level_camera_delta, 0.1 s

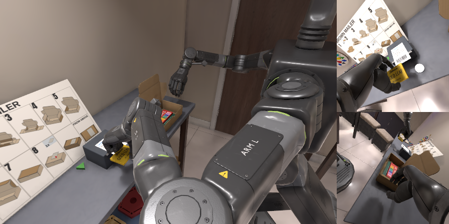R 70 465 904, -7 99 -12, -49 -14 -86, 29, tips 15 25 124, 21 69 125, 4 69 125, -13 70 122, -27 72 109. L -149 453 439, 0 100 0, 92 0 -40, 33, tips 15 -14 124, 15 -77 125, 6 -45 63, -10 -43 56, -22 -42 51. Base. Camera 1364, 1 55 84, 100 -1 0

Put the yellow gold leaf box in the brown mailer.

R500500500500500500499t500500500i500500500m500500500r500500500l500500500 L517499542501503499485t501482497i501518497m500500500r500500500l500500500 B500500500
